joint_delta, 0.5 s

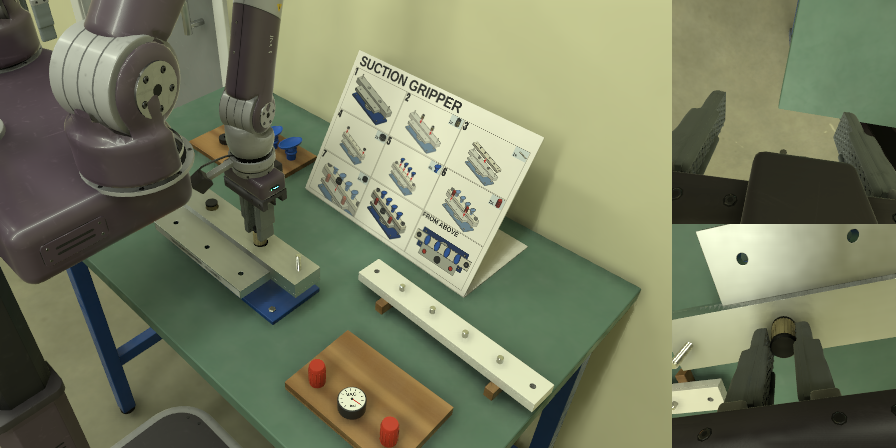R joints -15 40 38 120 -1 -18 16, 266 -131 134, 0 0 -100, 0 100 0, 21. L joints 60 20 28 103 0 29 -60, 240 500 293, 0 0 -100, 0 -100 0, 94. Torso joints 933. Base. Camera -219 -786 838, 54 53 -65, 70 -71 0

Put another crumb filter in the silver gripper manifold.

R501532512473502483496495 L501497500502501500498500 B500500500
